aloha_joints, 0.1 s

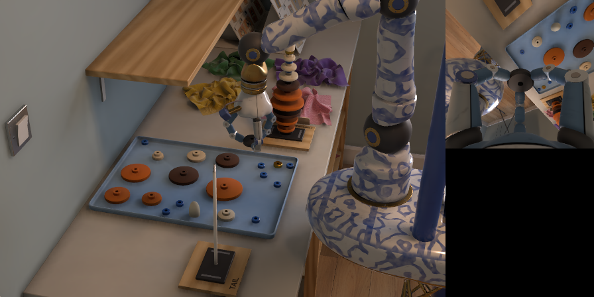R joints 35 -4 47 123 3 59 71, 369 79 268, 1 0 -100, 50 -87 0, 37, tips 0 -26 132, 24 14 132, -23 14 132. Torso joints 517. Base. Camera -33 1492 1184, 27 -80 -54, -95 -32 -1
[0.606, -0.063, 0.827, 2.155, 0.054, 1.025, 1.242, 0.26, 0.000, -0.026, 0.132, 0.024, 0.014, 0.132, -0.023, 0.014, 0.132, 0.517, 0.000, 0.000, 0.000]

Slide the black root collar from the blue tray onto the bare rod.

[0.565, -0.056, 0.868, 2.049, 0.051, 1.127, 1.331, 0.16, 0.000, -0.018, 0.129, 0.014, 0.009, 0.127, -0.013, 0.007, 0.126, 0.517, 0.000, 0.000, 0.000]
